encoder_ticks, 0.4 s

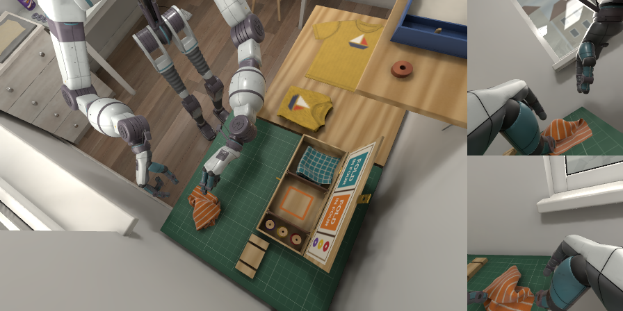R joints 7 36 -2 121 -3 -69 108, 619 -420 888, 63 23 -74, 33 -94 -1, 19, tips 22 30 154, 23 85 155, 8 55 93. L joints 51 6 -51 72 100 -26 -71, 717 -301 871, 25 -67 -70, -24 66 -72, 22, tips 21 -29 153, 22 -88 155, 9 -54 93. Torso joints 526. Base. Camera 990 -231 1666, -36 9 -93, 63 76 -17
2124,2462,2030,3430,2014,1263,3274,19,22,30,154,23,85,155,8,55,93,2630,2115,1462,2872,3181,1749,1244,22,21,-29,153,22,-88,155,9,-54,93,526,0,0,2048

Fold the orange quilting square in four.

2124,2462,2031,3429,2016,1264,3274,19,22,30,154,22,86,155,8,54,93,2630,2077,1490,2808,3210,1720,1174,22,21,-29,153,22,-87,155,9,-54,92,526,0,0,2048
